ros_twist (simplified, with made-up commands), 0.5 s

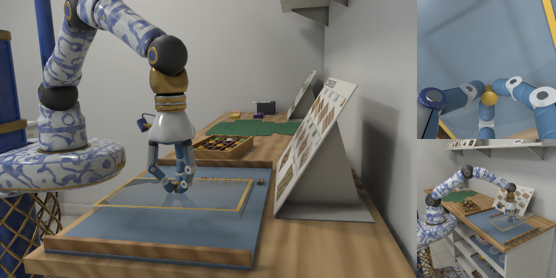R 520 -344 80, 1 0 -100, 87 50 0, 11, tips 0 -11 146, 13 8 146, -12 7 146. Base. Camera 729 -1019 307, -20 96 -19, 98 19 -4

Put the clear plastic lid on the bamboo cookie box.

twist: {linear: {x: -0.002, y: 0.137, z: 0.045}, angular: {x: 0.00, y: 0.00, z: 0.23}}
gripper: {position: 0.000}
thumb: {thumb_x: 0.000, thumb_y: 0.002, thumb_z: -0.002}
index: {index_x: -0.005, index_y: -0.002, index_z: -0.003}
middle: {middle_x: 0.002, middle_y: -0.001, middle_z: -0.002}
cmd_vel: {linear: {x: 0.000, y: 0.000}, angular: {z: 0.000}}
